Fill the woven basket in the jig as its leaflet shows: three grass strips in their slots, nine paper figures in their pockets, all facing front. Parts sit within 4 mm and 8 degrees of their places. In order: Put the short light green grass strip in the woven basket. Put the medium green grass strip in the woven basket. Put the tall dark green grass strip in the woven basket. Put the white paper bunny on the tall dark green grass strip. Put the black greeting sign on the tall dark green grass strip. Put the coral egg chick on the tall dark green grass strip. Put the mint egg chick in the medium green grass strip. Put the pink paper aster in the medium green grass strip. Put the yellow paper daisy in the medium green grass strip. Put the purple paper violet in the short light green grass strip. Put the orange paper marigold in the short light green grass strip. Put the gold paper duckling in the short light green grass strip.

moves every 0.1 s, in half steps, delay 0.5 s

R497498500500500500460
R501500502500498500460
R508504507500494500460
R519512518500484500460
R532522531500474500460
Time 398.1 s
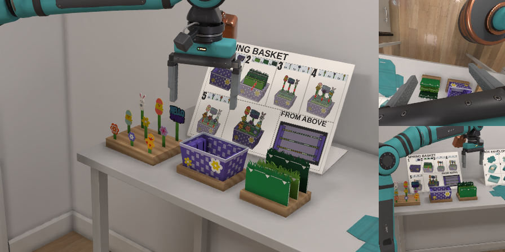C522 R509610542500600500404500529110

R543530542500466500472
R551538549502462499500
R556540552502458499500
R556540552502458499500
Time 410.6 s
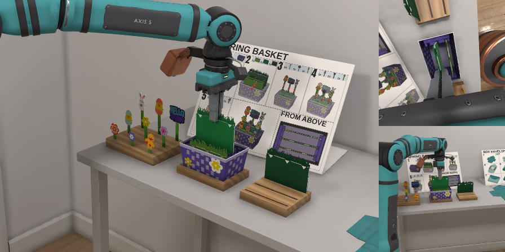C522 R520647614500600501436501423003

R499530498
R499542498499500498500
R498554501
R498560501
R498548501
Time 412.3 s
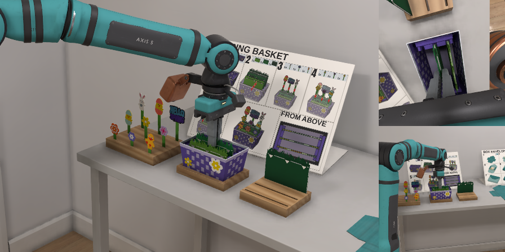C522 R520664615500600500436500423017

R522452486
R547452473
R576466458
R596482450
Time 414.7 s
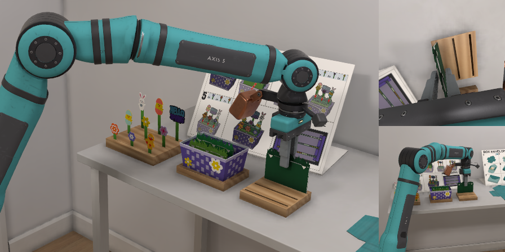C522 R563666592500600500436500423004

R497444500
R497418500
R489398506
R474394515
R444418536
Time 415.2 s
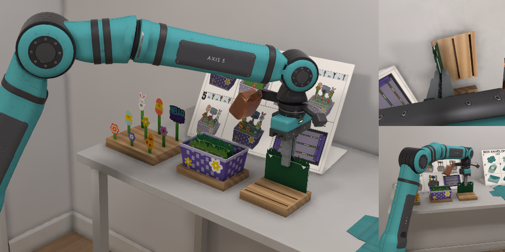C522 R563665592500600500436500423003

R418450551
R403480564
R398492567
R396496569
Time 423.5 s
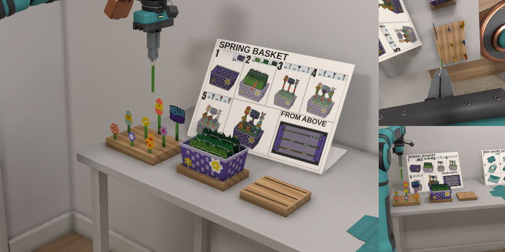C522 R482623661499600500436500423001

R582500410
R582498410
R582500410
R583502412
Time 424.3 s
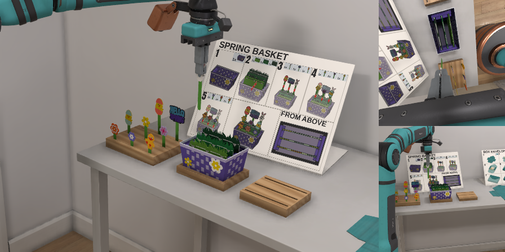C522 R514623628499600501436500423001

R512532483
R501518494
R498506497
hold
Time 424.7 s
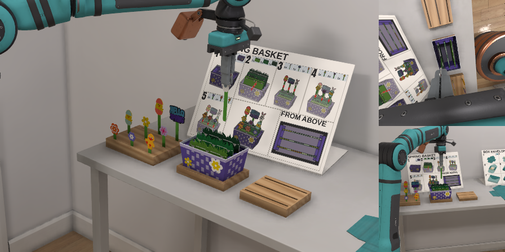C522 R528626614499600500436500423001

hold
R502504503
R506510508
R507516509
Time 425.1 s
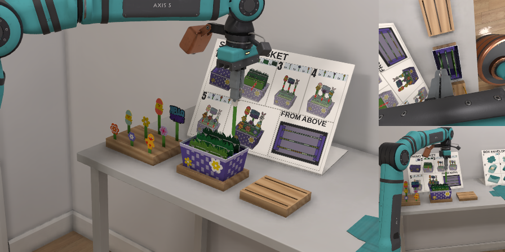C522 R531631611500600500436500423001

R505516506
R500516503502500499500
R497518500
R496526498
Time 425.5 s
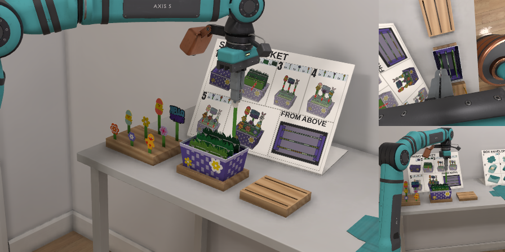C522 R532633611500600500436500423001

R498534497
R498538497
R496534498
R497522500
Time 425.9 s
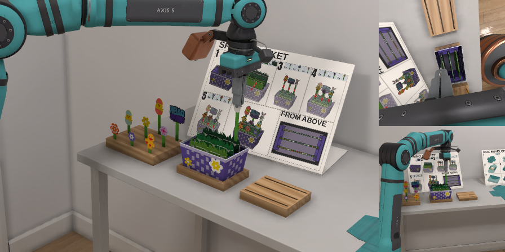C522 R533636612500600500436500423001

hold
hold
hold
R498498497500500500514
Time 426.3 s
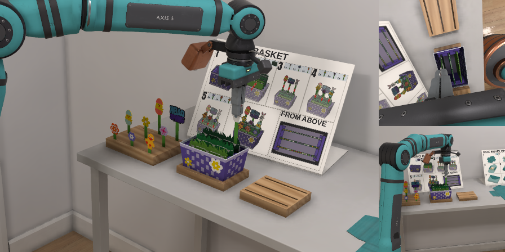C522 R533644612500600500436500423001

R498498497500500500509
hold
R497496500
R497490500
R497478500
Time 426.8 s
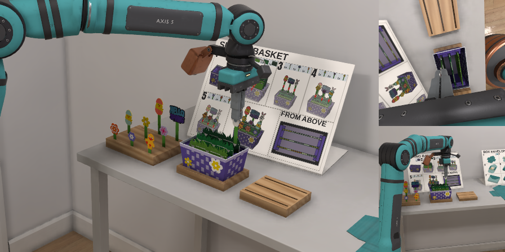C522 R533645612500600500436500423001

R494460502
R488438507
R466436524
R436456548
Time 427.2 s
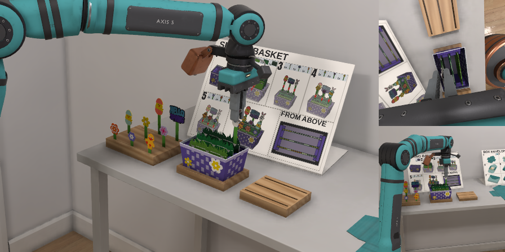C522 R533645612500600500436500423010

R412480569
R402492577
R405502580500500500510
R409510582
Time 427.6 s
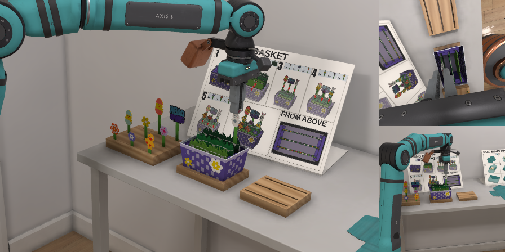C522 R532637613500600500436500423010

R419526584
R430544586
R443562583
R453572573
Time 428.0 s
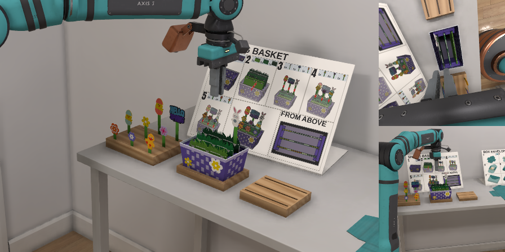C522 R516633626501600500436500423010

R466576554
R479580529
R490572510
R497554500
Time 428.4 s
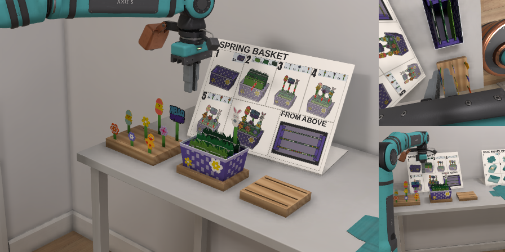C522 R501640643501600499436500423020

R499528498
R499510498
R497500500
hold
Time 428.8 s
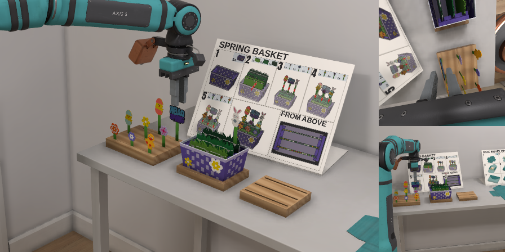C522 R496655652500600499436500423020

hold
R499498498500500500480
hold
hold
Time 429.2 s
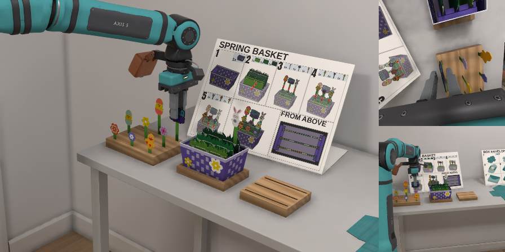C522 R496660652500600500436500423020

hold
R497490500
R497480500
R497458500
R499432498
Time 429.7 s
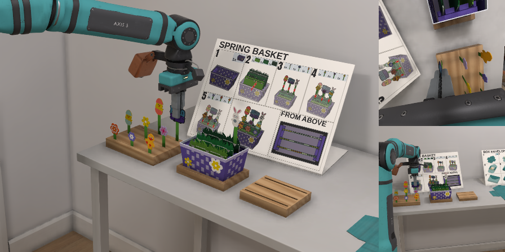C522 R496661652500600500436500423001

R498406497
R499388496
R510390484
R529406462
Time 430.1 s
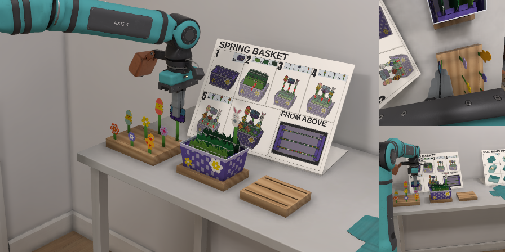C522 R496659652500600500436500423001

R549436436
R563466415
R571488406
R573498402
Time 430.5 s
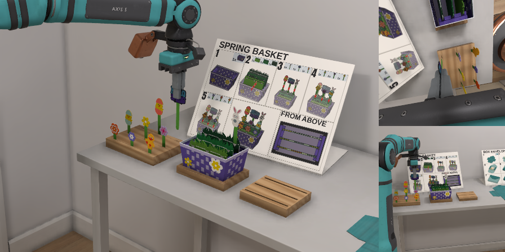C522 R496641652500600500436500423001

R571500406
R564502414
R551506432
R533510454
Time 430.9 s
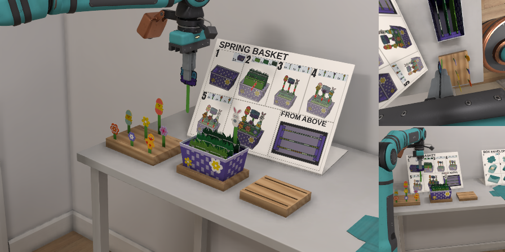C522 R506630639500600501436500423001

R516510475
hold
hold
hold
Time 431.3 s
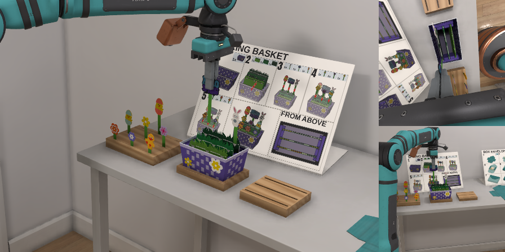C522 R519631622500600501436500423001

R502504503
R506512508
R507518509
R503516508
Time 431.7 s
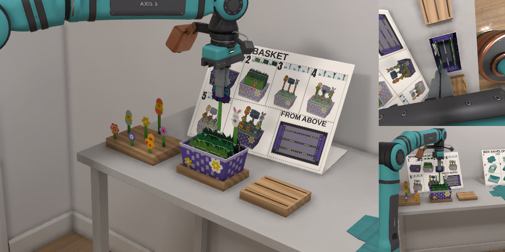C522 R523632618500600500436500423001

R500514503
R497516500
R498526497
R498536497
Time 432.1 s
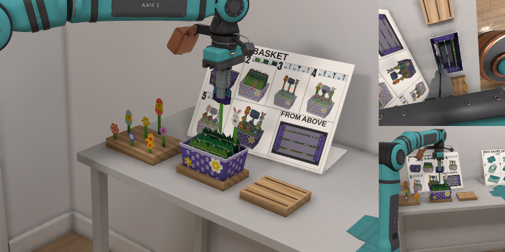C522 R524635619500600500436500423001

R498538497
R496534498
R496520498
hold
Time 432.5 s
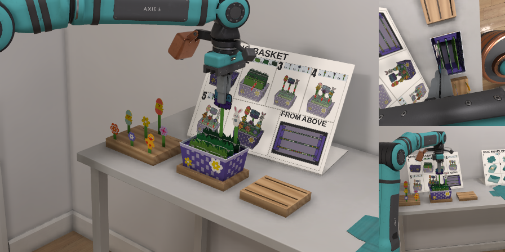C522 R524639620500600500436500423001

hold
R497498500
hold
hold
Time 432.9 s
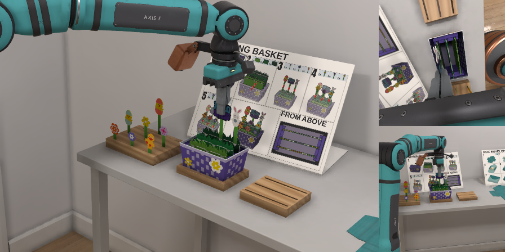C522 R524646619500600500436500423001

hold
R499496498500500500514
R499496498500500500509
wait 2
R496496498
R496486498
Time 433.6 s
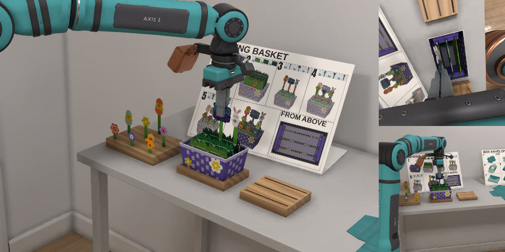C522 R524646620500600500436500423001

R494472499
R489450506
R476436519
R448448541
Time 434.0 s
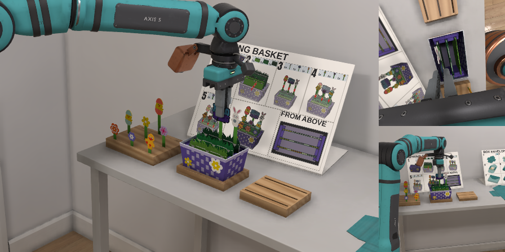C522 R524646620500600500436500423010

R420472563500500500510
R407494578
R406506584
R413516586
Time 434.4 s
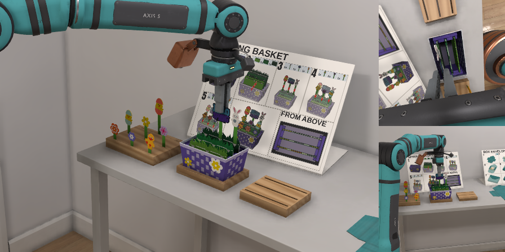C522 R523640620500600500436500423010

R416524591
R420528593
R422534592
R429540584
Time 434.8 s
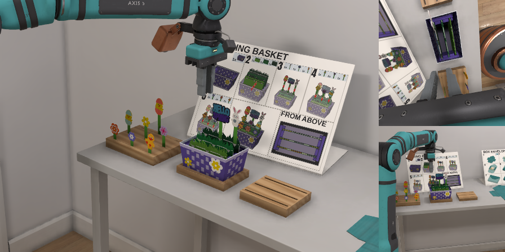C522 R509635633500600499436500423020

R437550572
R460564546
R479574522
R494564505
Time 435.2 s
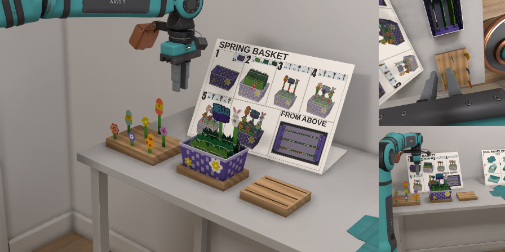C522 R494640650500600499436500423020

R497544500
R497520500
hold
hold
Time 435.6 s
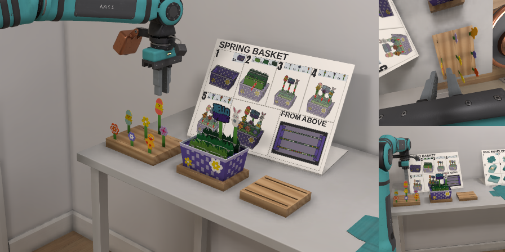C522 R484651662500600499436500423020

hold
R499498498502500499480
hold
hold
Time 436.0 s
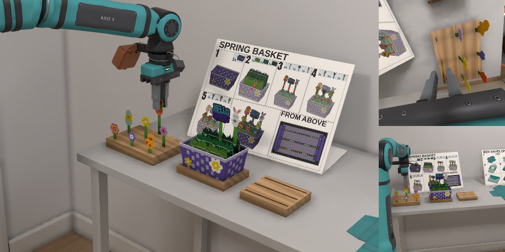C522 R483659663500600500436500423020

hold
R499494498
R499486498
R497474500
R497452500
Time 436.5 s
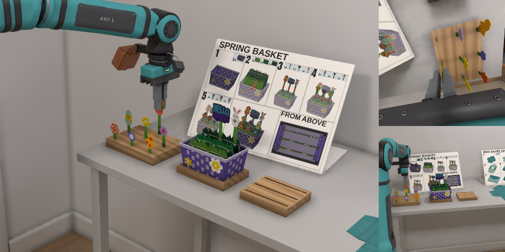C522 R483659663500600500436501423001

R497430500
R499406498
R499394496
R509392483
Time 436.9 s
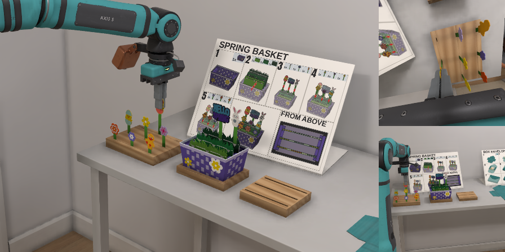C522 R483657663500600500436500423001

R526406465
R547438440
R561472422
R569494410
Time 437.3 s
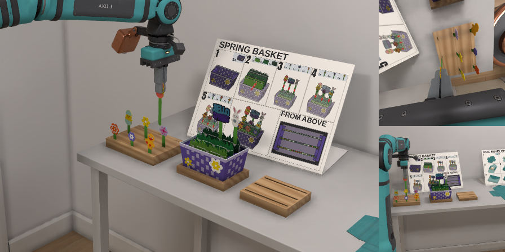C522 R484642663500600501436501423001

R571498409
R571498409
R570498412
R564502419
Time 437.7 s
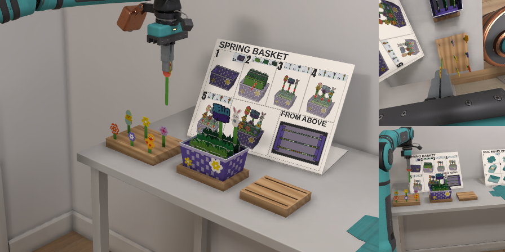C522 R491629653500600501436501423001

R554506430
R537508450
R521508468
R509506485
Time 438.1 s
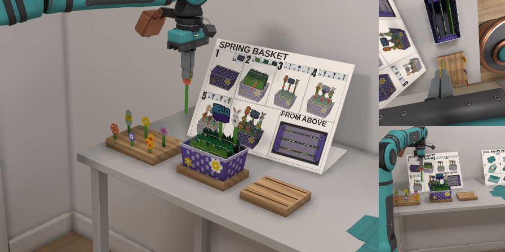C522 R505629636500600501436501423001

hold
hold
hold
R501504504
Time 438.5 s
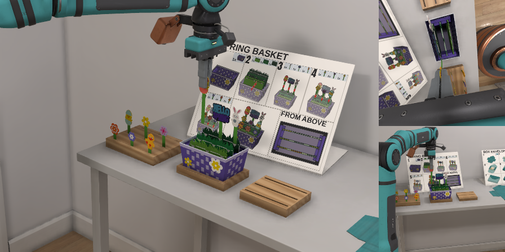C522 R513630626500600501436501423001

R503512508
R506516508
R504516505
R500516503
R497518500
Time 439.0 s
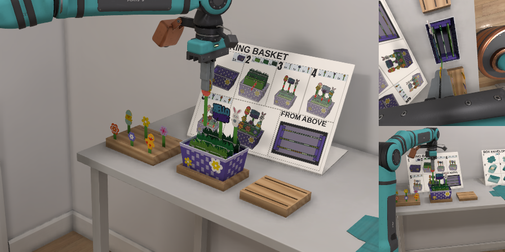C522 R514631625500600500436501423001

R496526498
R498534497
R498536497
R496534498
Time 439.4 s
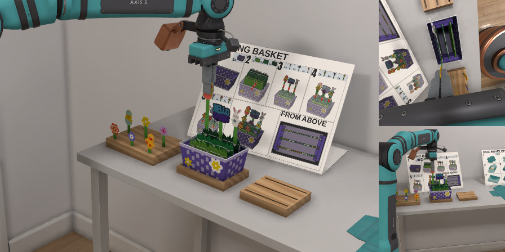C522 R515634627500600500436500423001

R497520500
R497508500
hold
hold
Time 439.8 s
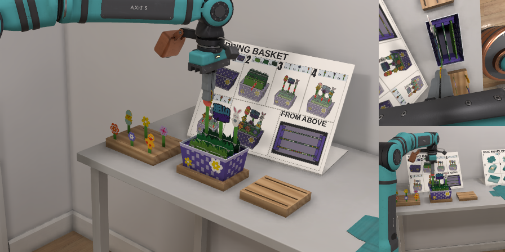C522 R515640627500600500436500423001

hold
R499496498500500500514
R499496498499500498509
hold
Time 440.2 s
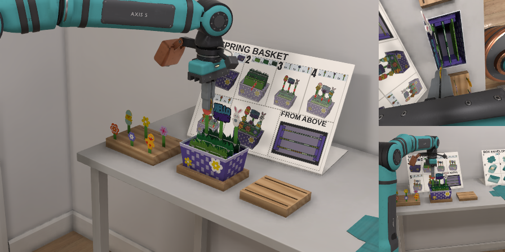C522 R515644627500600500436500423001

R496498498500500500500
R496492498
R497480500
R494460502
R489438506
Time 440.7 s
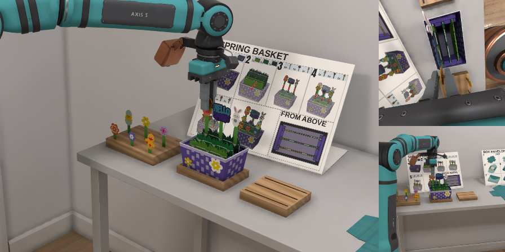C522 R515644627501600500436500423010

R470438521
R439464543
R414496562500500500510
R402520567
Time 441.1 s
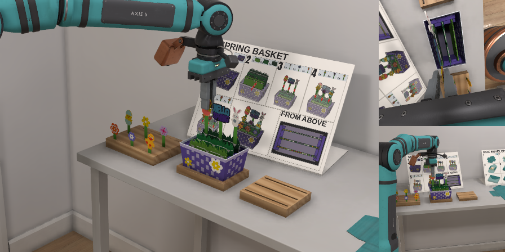C522 R515642627500600500436500423010

R400534563
R402542559
R402542559
R402544559
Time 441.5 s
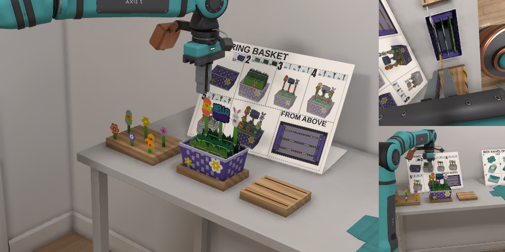C522 R508634633500600500436500423010

R402544559
R403546558
R410550553
R420556547
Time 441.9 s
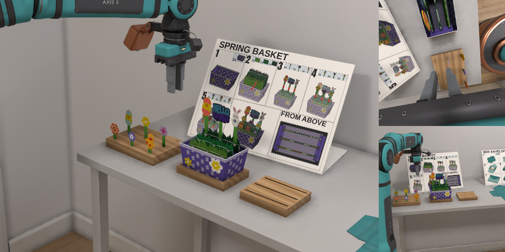C522 R490641645501600499436500423020

R442564536
R466572519
R487568506
R496552501
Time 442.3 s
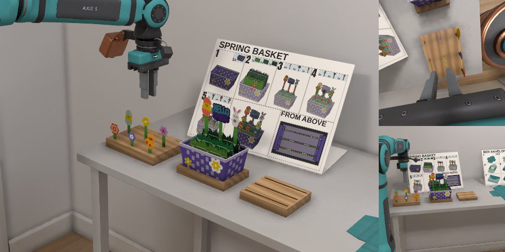C522 R472649657501600499436500424020

R497530500
hold
hold
hold
